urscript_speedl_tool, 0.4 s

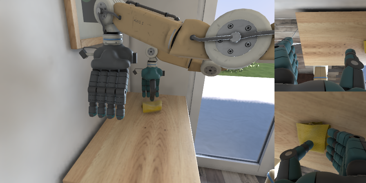R 87 399 920, 0 99 -11, -5 11 99, 42, tips 0 -36 181, 43 33 184, 14 33 184, -14 33 184, -43 33 184. L -73 227 504, 0 100 0, 20 0 98, 156, tips 0 97 180, 43 -93 183, 14 -93 183, -14 -93 183, -43 -93 183. Camera 1423, 0 38 93, 100 0 0

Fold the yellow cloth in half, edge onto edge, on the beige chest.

speedl(in_tool([0.000, 0.011, 0.056, 0.00, 0.00, 0.00]), a=5) # right
rq_move(180) # right
set_thumb([0.000, -0.004, 0.000]) # right
set_index([0.000, 0.005, 0.000]) # right
set_middle([0.000, 0.006, 0.000]) # right
set_ring([0.000, 0.006, 0.000]) # right
set_little([0.000, 0.005, 0.000]) # right
speedl(in_tool([0.000, 0.000, 0.000, 0.00, 0.00, 0.00]), a=5) # left
rq_move(0) # left
set_thumb([0.000, 0.000, 0.000]) # left
set_index([0.000, 0.000, 0.000]) # left
set_middle([0.000, 0.000, 0.000]) # left
set_ring([0.000, 0.000, 0.000]) # left
set_little([0.000, 0.000, 0.000]) # left
